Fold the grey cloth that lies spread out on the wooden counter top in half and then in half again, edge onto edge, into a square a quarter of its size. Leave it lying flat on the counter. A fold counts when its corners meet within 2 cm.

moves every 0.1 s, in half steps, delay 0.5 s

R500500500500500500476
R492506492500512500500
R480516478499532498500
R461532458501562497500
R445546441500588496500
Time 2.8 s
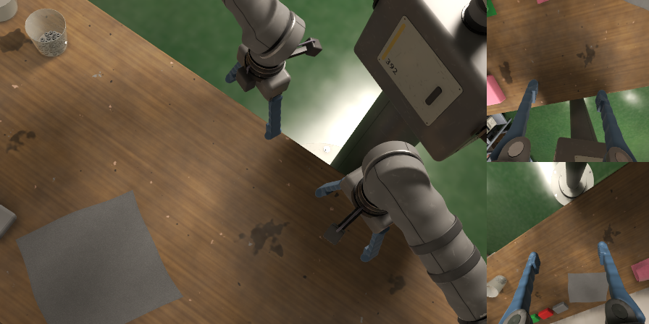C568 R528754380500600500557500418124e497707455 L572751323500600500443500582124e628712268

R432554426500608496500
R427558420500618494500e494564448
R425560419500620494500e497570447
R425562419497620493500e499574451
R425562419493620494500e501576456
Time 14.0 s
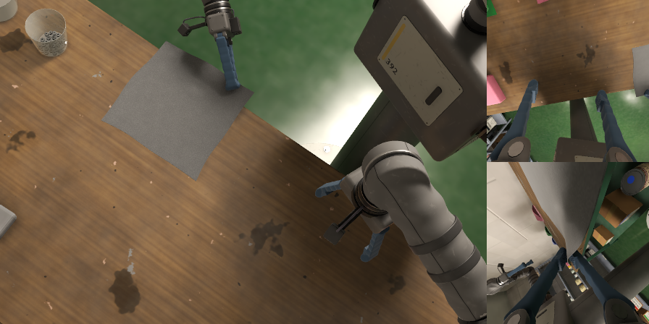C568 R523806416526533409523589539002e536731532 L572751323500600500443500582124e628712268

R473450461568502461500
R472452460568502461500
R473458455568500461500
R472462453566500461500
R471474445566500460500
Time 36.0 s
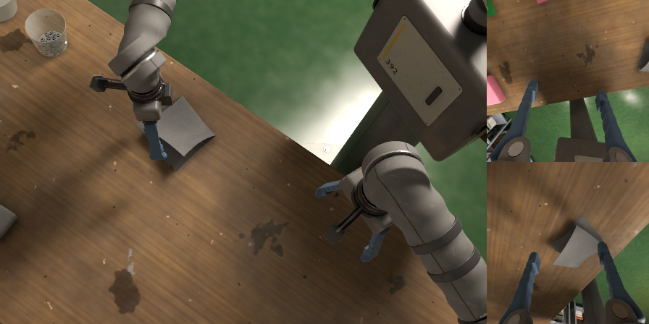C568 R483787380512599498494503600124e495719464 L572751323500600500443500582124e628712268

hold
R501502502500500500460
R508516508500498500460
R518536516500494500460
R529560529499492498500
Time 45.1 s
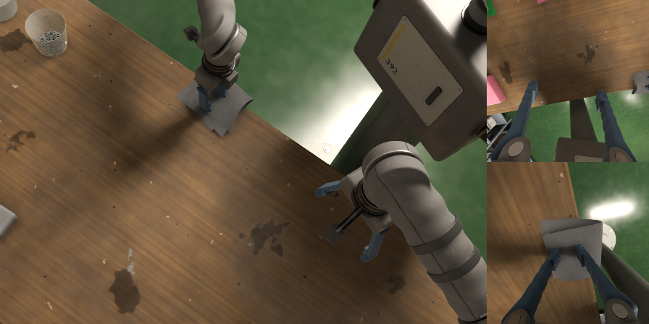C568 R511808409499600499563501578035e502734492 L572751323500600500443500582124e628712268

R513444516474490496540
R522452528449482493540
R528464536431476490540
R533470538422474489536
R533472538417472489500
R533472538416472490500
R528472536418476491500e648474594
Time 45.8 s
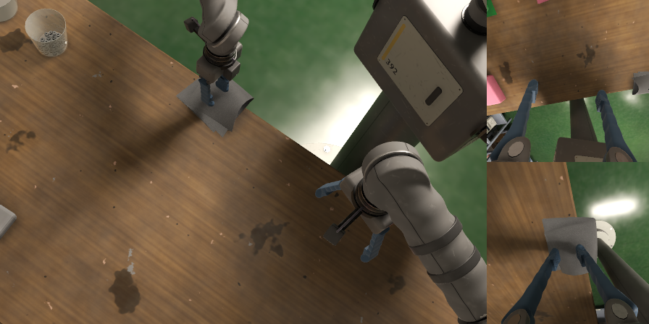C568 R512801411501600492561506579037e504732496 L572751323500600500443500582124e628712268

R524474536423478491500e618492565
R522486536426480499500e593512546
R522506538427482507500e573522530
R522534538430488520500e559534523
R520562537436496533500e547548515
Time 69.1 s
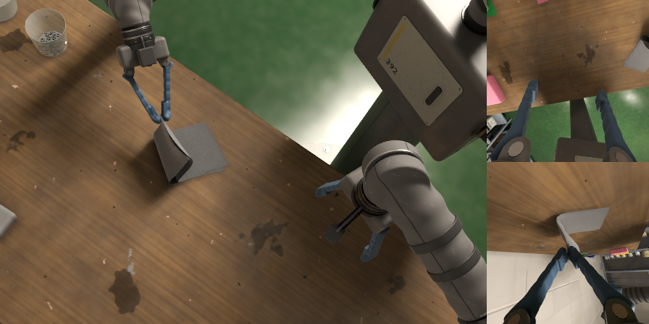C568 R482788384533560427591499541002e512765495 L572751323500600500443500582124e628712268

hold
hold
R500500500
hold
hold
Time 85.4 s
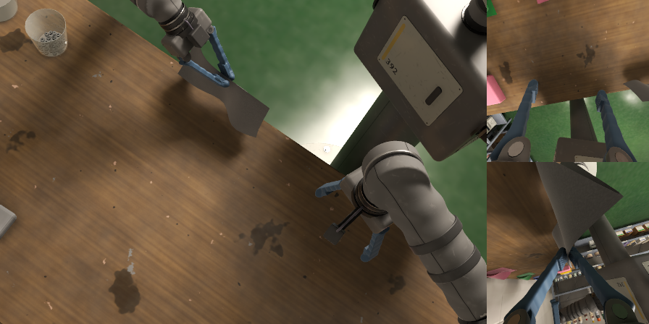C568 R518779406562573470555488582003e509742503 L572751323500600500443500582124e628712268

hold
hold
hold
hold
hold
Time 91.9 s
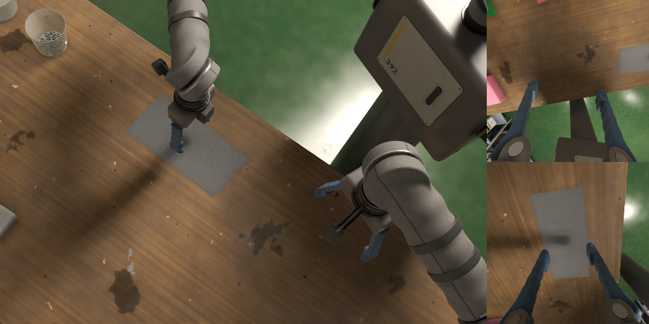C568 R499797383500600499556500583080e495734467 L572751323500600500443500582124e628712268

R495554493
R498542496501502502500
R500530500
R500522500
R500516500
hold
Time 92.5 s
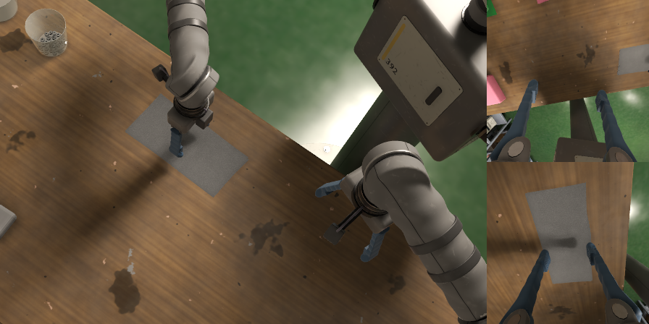C568 R499803382500600500557500582080e496737466 L572751323500600500443500582124e628712268

hold
R500502500
hold
hold
hold
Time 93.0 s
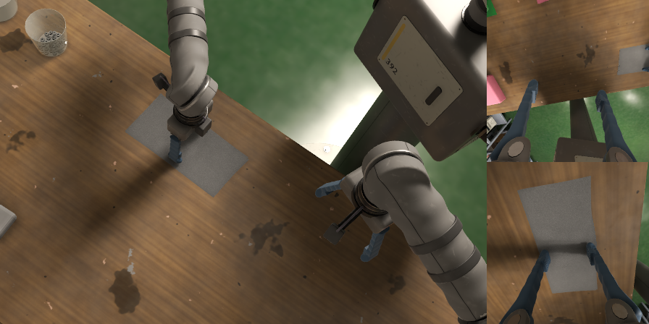C568 R498810382499600500558500582080e496741465 L572751323500600500443500582124e628712268

R501502502497490499500
R503504503497476499500
R507504506497458499500
R508504510500444500500
R511504511500434500500
R512504512500428500500
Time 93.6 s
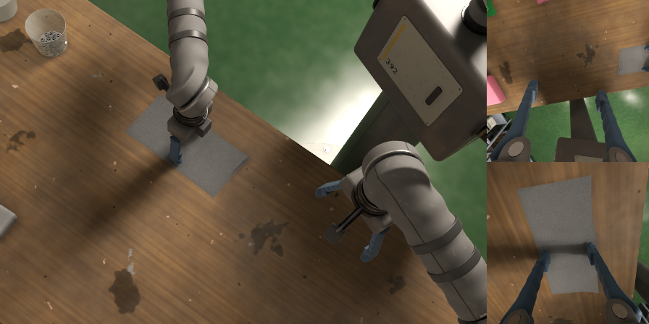C568 R498810382500600501558500582080e496741465 L572751323500600500443500582124e628712268

R512502512498426501500
R512502514498426501500
R514502514497426499500
R515504515499426498500
R518504518500424500500
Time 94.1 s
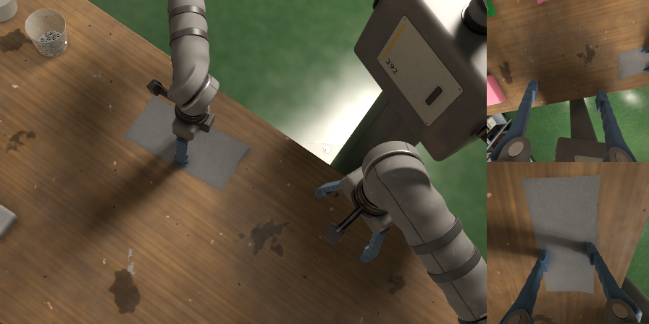C568 R500811383500600500536500593080e496739466 L572751323500600500443500582124e628712268

R523504523500424500500
R529504529500426500500
R533504532499428498500
R532504530499434498500
R528504525499442498500
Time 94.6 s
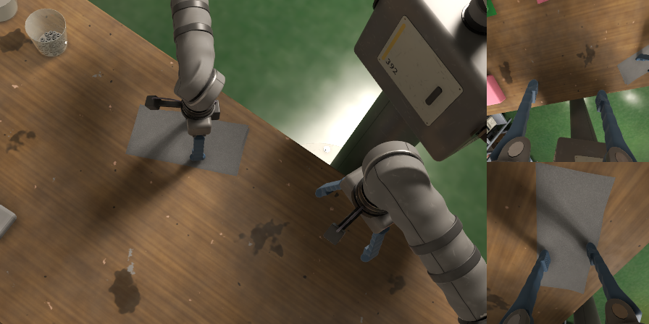C568 R503810386500600500480500598080e496736468 L572751323500600500443500582124e628712268

R522504521499454498500
R518504516499464498500
R511504511500478500500
hold
R503504503501496497500
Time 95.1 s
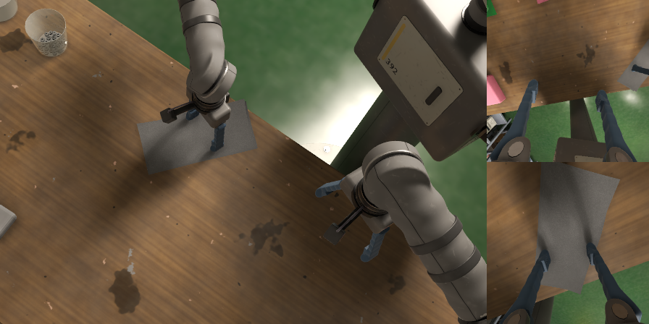C568 R508811391500600500433500574080e496733473 L572751323500600500443500582124e628712268

hold
hold
hold
R502504504500494500500
R503504507500488500500
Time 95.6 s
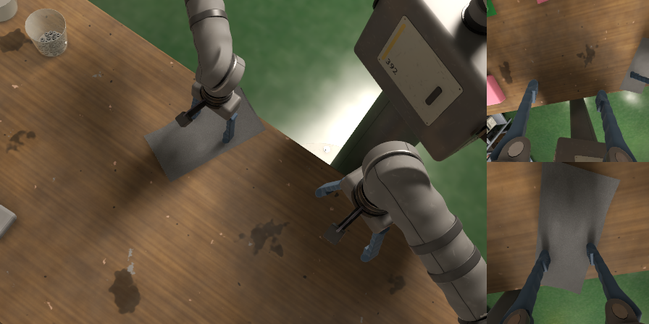C568 R511811394499600500418500557080e497731475 L572751323500600500443500582124e628712268

R503504512499478498500
R504504514499470498500
R504504516499466498500
R504504516500464500500
R504504516499468498500
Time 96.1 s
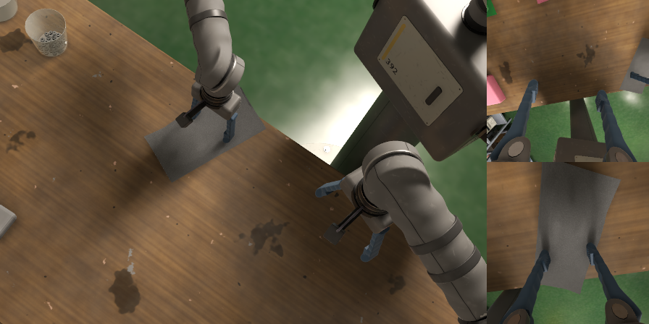C568 R511811394500600500416500555080e497731475 L572751323500600500443500582124e628712268

R504504514499470498500
R503504512499476498500
R502504510502482499500
R500504506502488499500
hold
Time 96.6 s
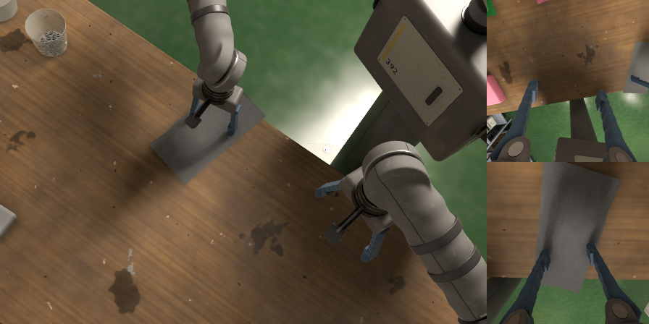C568 R512811396500600500407500538080e497730477 L572751323500600500443500582124e628712268

hold
hold
R504478505498502496500
R506456510497508493500
R511448521489526479500
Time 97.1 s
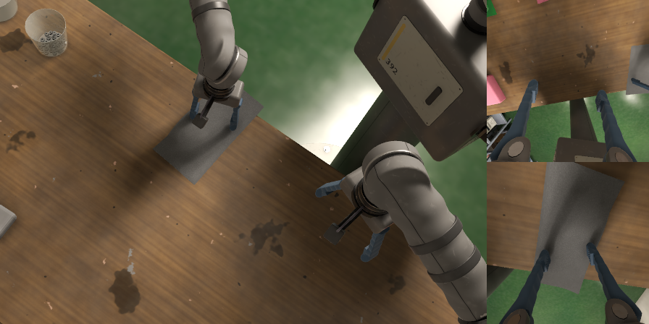C568 R512811399500600500402500522080e498729479 L572751323500600500443500582124e628712268

R518460532483546464500
R521474539477562451500
R523480540478568446500
R521482539477570445500
R521482539475570445500
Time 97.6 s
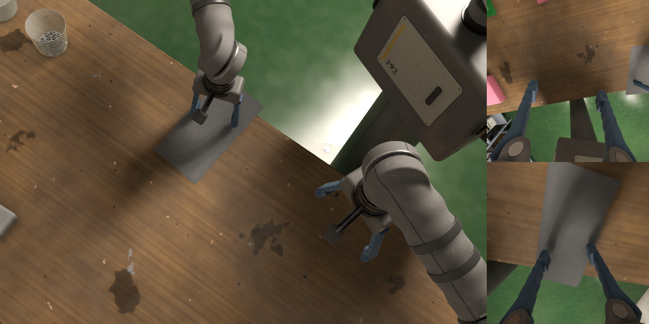C568 R513806400502600499403502524080e498728480 L572751323500600500443500582124e628712268

R519482540475570445500
R519480540476570447500
R518480538476568447500
R516480539476568447500
R516480539475568445500
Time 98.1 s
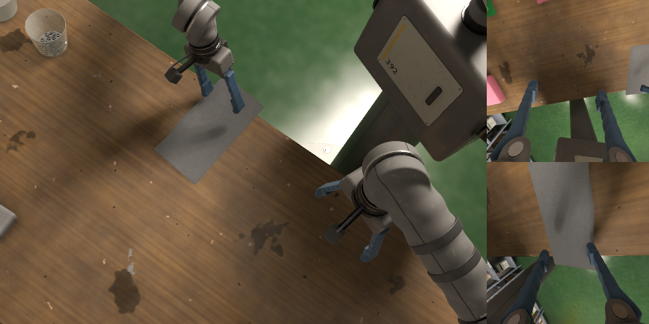C568 R517801407531592477429539559080e507732502 L572751323500600500443500582124e628712268

R516482539473570446500
R517486541470568450500e604472567
R516498543465562458500e603478559
R516524543458542483500e583500543
R518552542452524509500e554518525
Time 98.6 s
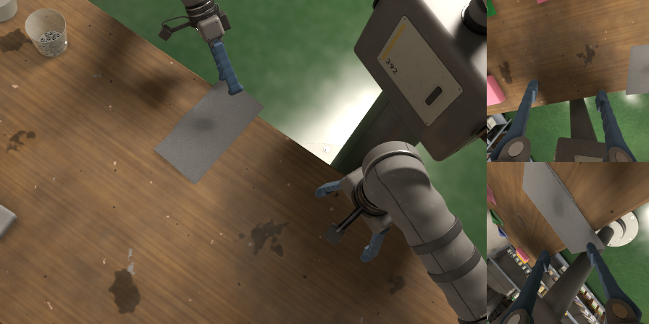C568 R521797416542570443486568572080e526732525 L572751323500600500443500582124e628712268

R516570534450512530500
R513574516451508538500
R508568494457508537500
R497546467473508529500
R490524450487508516500
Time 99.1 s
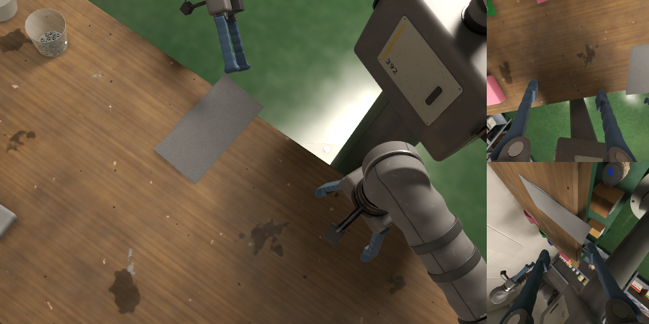C568 R524796424530544415533579552080e547727539 L572751323500600500443500582124e628712268

R488508444499506507500
R491502452
R494500470
hold
hold
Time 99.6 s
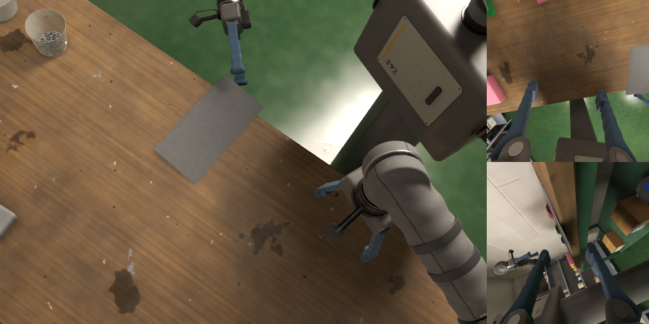C568 R526810425516517403516597520080e542734536 L572751323500600500443500582124e628712268

hold
R500500500500500500460
R500500500500500500460
R500500500500500500460
hold
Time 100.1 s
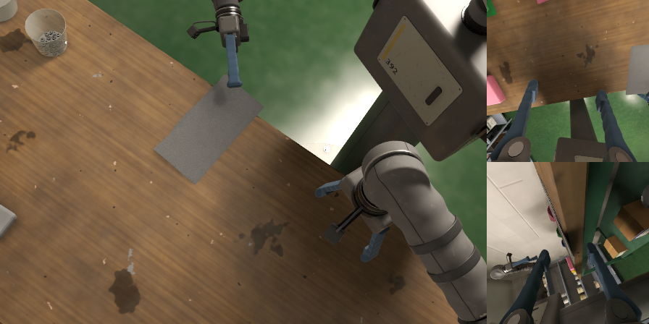C568 R525810417514518403514597520080e534735531 L572751323500600500443500582124e628712268

R500500500500500500460
R500500500500500500460
R500500500500500500463
hold
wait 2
R500500500503500497500
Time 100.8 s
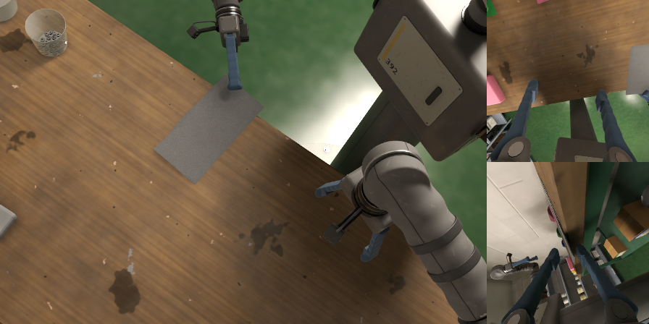C568 R525810417514518403514597520030e534735531 L572751323500600500443500582124e628712268

R498492494511500491500
R495484489522500484500
R491476484533500475500e530484520
R486470482540500470500e521478513
R484468483543500469500e504472505
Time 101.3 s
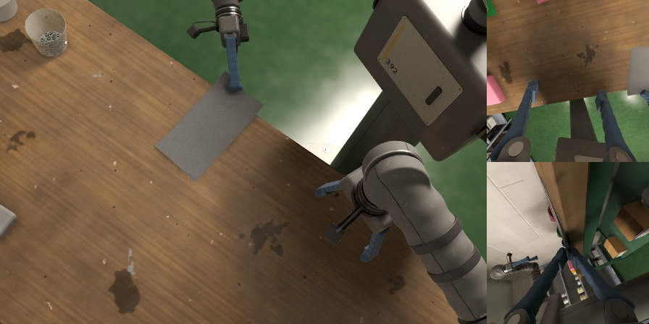C568 R525810417514517403514597519003e534735531 L572751323500600500443500582124e628712268

R483466481543502469500e492476497
R483464481543502469500e480480489
R484460476546502465500
R480456474551500461500
R476452469557500459500
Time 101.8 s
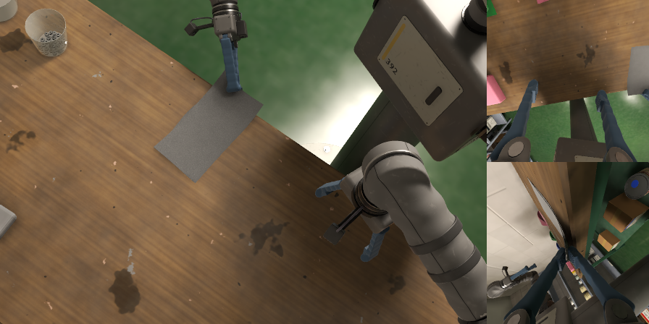C568 R524807415517531407525590535003e539733534 L572751323500600500443500582124e628712268

R470450469562502457500
R468448466564502456500
R469450463564502456500
R470454458563500454500
R469460457563500454500e395504357
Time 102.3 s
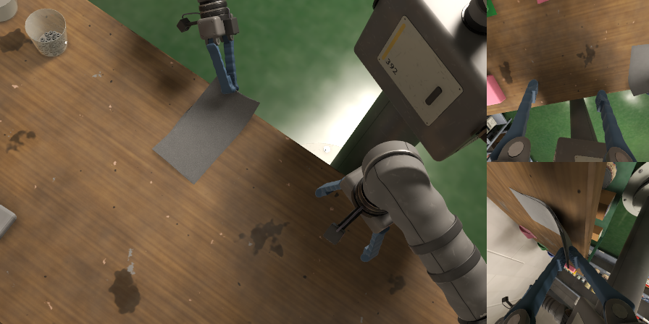C568 R521799411528554421544566561003e535730532 L572751323500600500443500582124e628712268

R465470452563500454500e402494344
R462484446563500454500
R461498443558498458500
R465506447550498464500
R473508461537500474500
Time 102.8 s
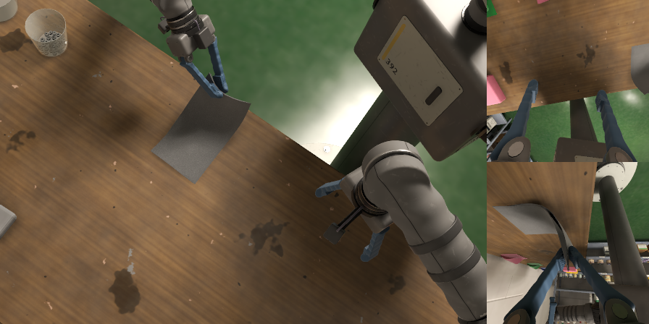C568 R514788402550573453559511580003e515735513 L572751323500600500443500582124e628712268

R484506478
hold
hold
hold
hold
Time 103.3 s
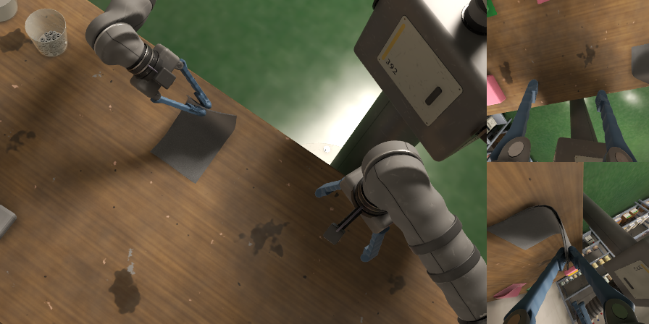C568 R506785391572567484554460575003e498734478 L572751323500600500443500582124e628711268

R492514486503500497500
R481530471507498495500
R471550456510498492500
R465560452511498491500
R469560457
R475552465507500497500
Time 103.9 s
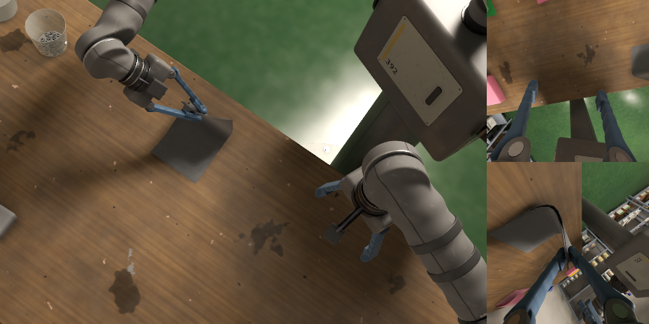C568 R505786389575565487552454572003e496734470 L572751323500600500443500582124e628712268

R481540475
R487530484
R492520490502500499500
hold
hold
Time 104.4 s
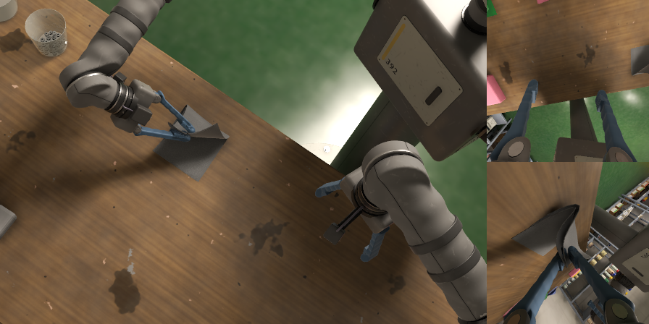C568 R499796381579561492549447569003e495738454 L572751323500600500443500582124e628712268

hold
hold
R500500500500500500540
R500500500500500500540
R500500500500500500540
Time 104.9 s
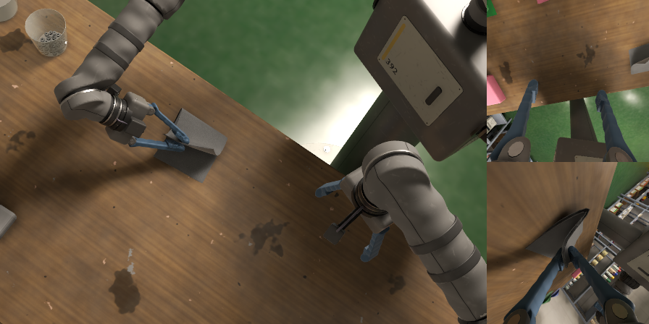C568 R496801378579561493548445568003e496741445 L572751323500600500443500582124e628712268

R500500500500500500540
R500500500500500500540
R500500500500500500539
hold
hold
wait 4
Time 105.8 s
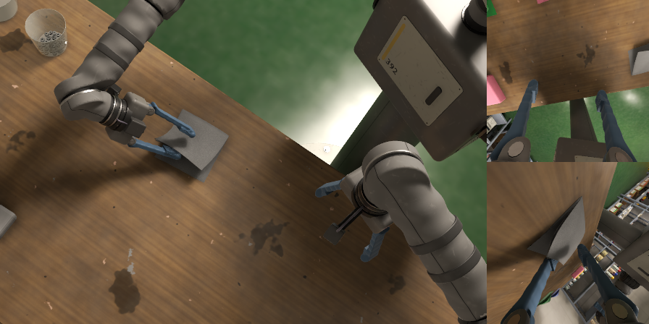C568 R496801378579561493548445568043e496741445 L572751323500600500443500582124e628712268

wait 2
R487500475492496512500
R476500447485492526540
R461498417475484543540
R454494406471480555540
R462472436474472567540
R477448475482468577534
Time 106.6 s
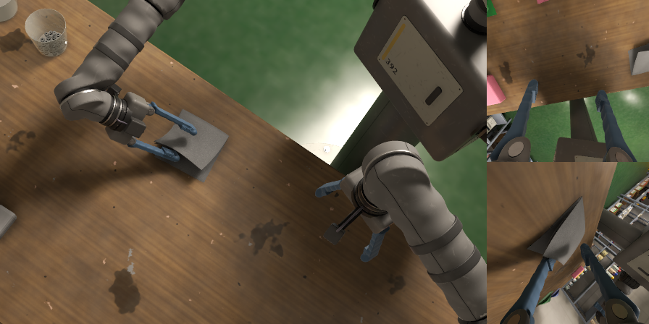C568 R496801378579561493548445568056e496741445 L572751323500600500443500582124e628712268

R491428515488466581500
R498418538492470579500
R502410558500480567500
R506406571509490553500
R509412572513500536500
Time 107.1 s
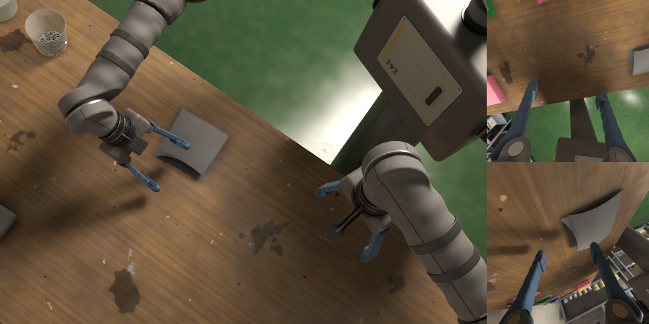C568 R489799363555583491551475582096e496735439 L572751323500600500443500582124e628712268

R509428563514502524500
R507456543510502513500
hold
hold
hold
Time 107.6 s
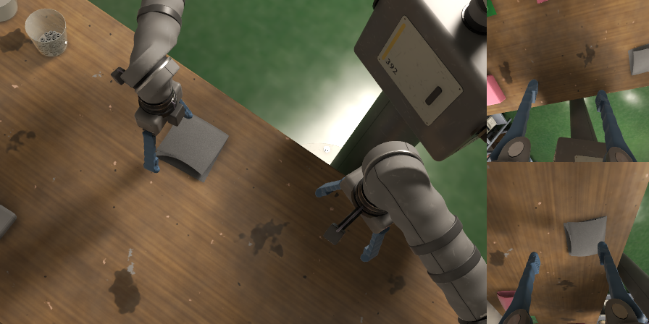C568 R489781373508599494542502591124e495717458 L572751323500600500443500582124e628712268

R500500500
hold
R505504502500492500460
R511514506500474500460
R520528511500452500460
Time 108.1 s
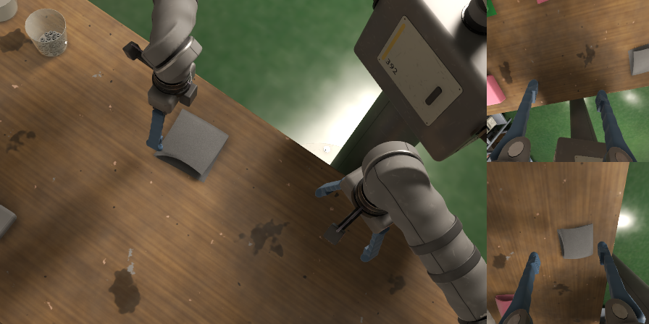C568 R489774379500600499543501590124e497709463 L572751323500600500443500582124e628712268

R525542518500432500500
R531550522500418500467
R533552523500412500500
R535554522501410502500
R535554522500410500500
R535554522502410499500
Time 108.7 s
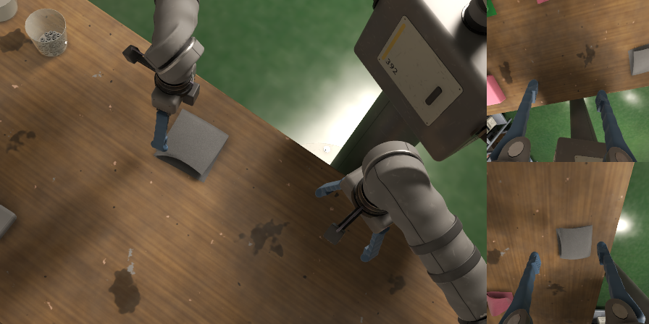C568 R491776380500600499532501595113e497710464 L572751323500600500443500582124e628712268

R535552522502410499500
R533552523500412500500
R533552523500412500500
R528556521500426500500
R521558513500446500500
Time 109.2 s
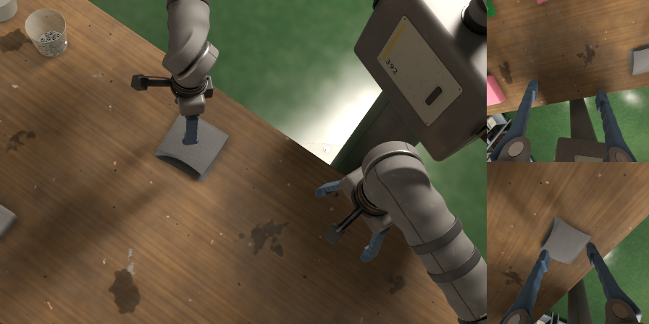C568 R498787385499600500471500596080e497713468 L572751323500600500443500582124e628712268

R511558506500470500500
R505550502e498516494
R503540501
R500530500
R500520500
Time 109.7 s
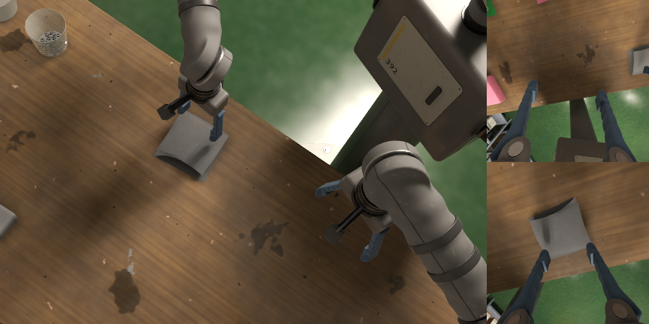C568 R504797389500600500423500563080e497716471 L572751323500600500443500582124e628712268

hold
hold
hold
hold
R501482502
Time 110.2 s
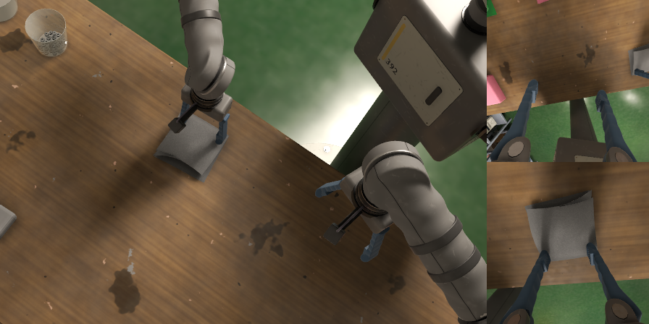C568 R506808391499600500412499548080e496720470 L572751323500600500443500582124e628712268

R501456502502500499540
R497418497502500499540
R492390490499500498540
R488372481499500498540
R486370478499500498540
R486384478502498499518
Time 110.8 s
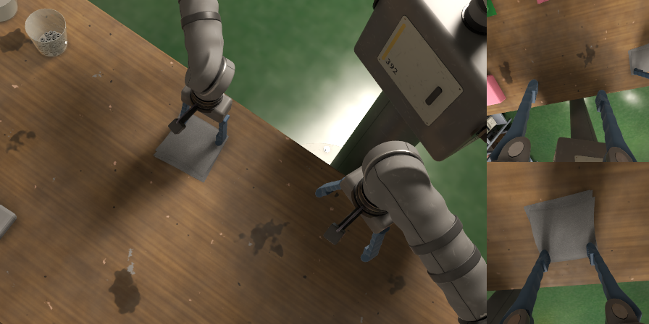C568 R506808391499600500412500548080e496720470 L572751323500600500443500582124e628712268

R488406481
R492440490
R498470494500500500500
R499492498
hold
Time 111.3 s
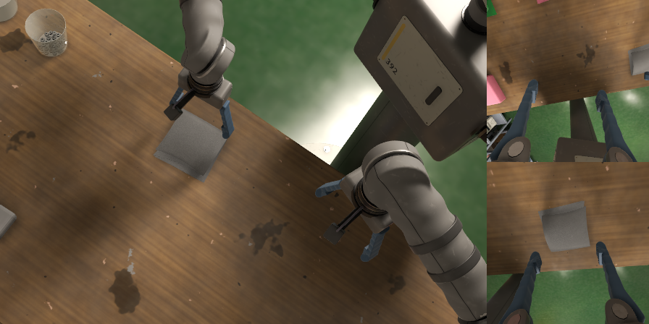C568 R505787388500600499412500548120e498710471 L572751323500600500443500582124e628712268

hold
hold
hold
hold
hold
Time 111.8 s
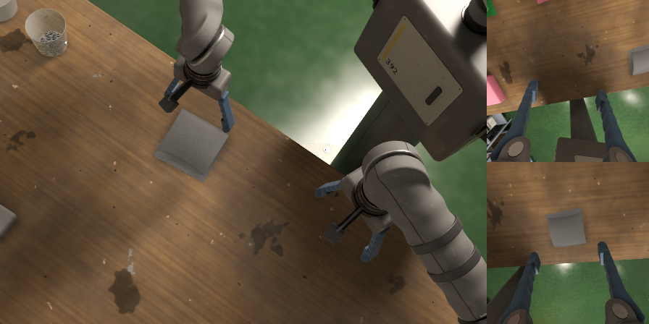C568 R503774386500600500412500547124e499703469 L572751323500600500443500582124e628712268

hold
hold
hold
hold
hold
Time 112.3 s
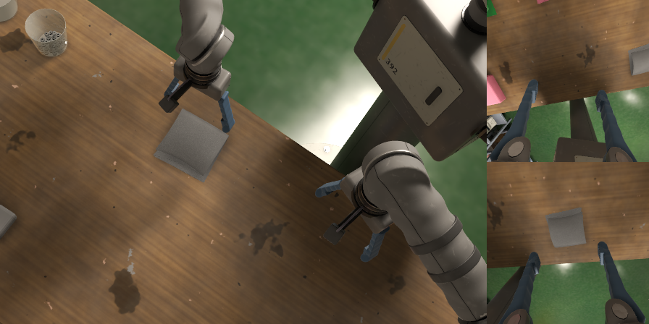C568 R503774386500600500412500547124e499703469 L572751323500600500443500582124e628712268

hold
hold
hold
hold
hold
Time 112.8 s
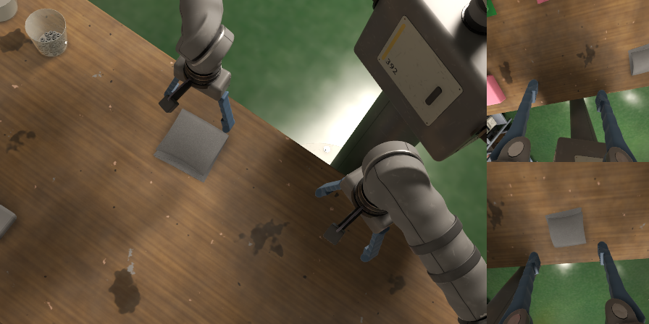C568 R503774386500600500412500547124e499703469 L572751323500600500443500582124e628712268

done
